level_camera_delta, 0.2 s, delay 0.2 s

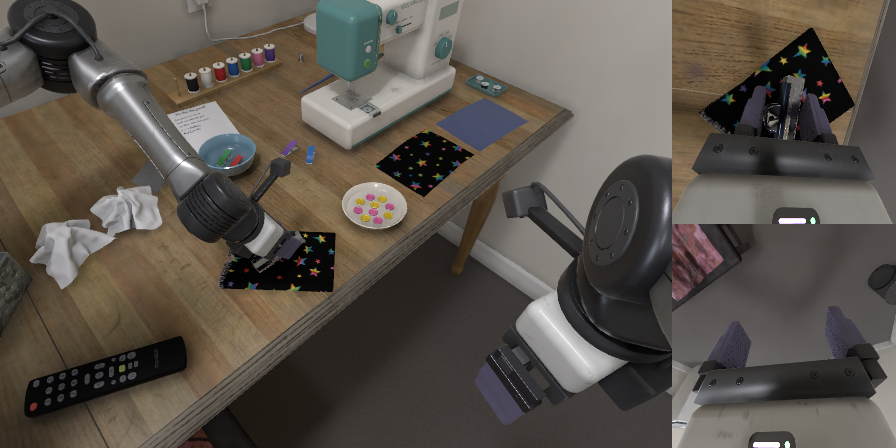R 178 322 136, 2 100 6, 90 -4 44, 94. L -87 543 452, 41 83 38, 68 0 -73, 43. Base. Camera 590, 1 74 67, 100 -2 0

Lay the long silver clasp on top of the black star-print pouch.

R500500500 L500524500500500500515 B500500500
